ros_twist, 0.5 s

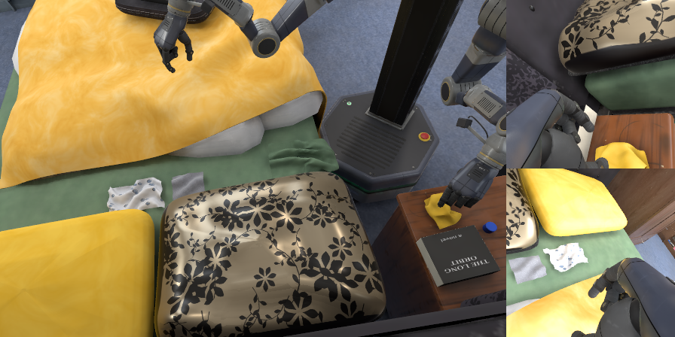R 536 -480 361, 0 0 -100, 99 -17 0, 29, tips 15 16 124, 15 77 125, 6 43 74, -10 40 66, -21 39 60. L 399 315 137, 17 -3 -98, -97 17 -17, 22, tips 15 -21 124, 15 -72 125, 6 -43 74, -10 -40 66, -21 -39 60. Camera 955 196 1013, -33 -38 -86, -60 79 -12

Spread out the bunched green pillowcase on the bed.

right_twist: {linear: {x: -0.001, y: 0.001, z: -0.003}, angular: {x: 0.00, y: 0.00, z: 0.00}}
right_gripper: {position: 0.029}
right_thumb: {thumb_x: 0.002, thumb_y: 0.002, thumb_z: 0.001}
right_index: {index_x: 0.000, index_y: 0.000, index_z: 0.000}
right_middle: {middle_x: 0.000, middle_y: 0.000, middle_z: 0.000}
right_ring: {ring_x: 0.000, ring_y: 0.000, ring_z: 0.000}
right_little: {little_x: 0.000, little_y: 0.000, little_z: 0.000}
left_twist: {linear: {x: 0.000, y: -0.010, z: 0.013}, angular: {x: 0.00, y: 0.00, z: -0.02}}
left_gripper: {position: 0.022}
left_thumb: {thumb_x: 0.000, thumb_y: 0.000, thumb_z: 0.000}
left_index: {index_x: 0.000, index_y: 0.000, index_z: 0.000}
left_middle: {middle_x: 0.000, middle_y: 0.000, middle_z: 0.000}
left_ring: {ring_x: 0.000, ring_y: 0.000, ring_z: 0.000}
left_little: {little_x: 0.000, little_y: 0.000, little_z: 0.000}
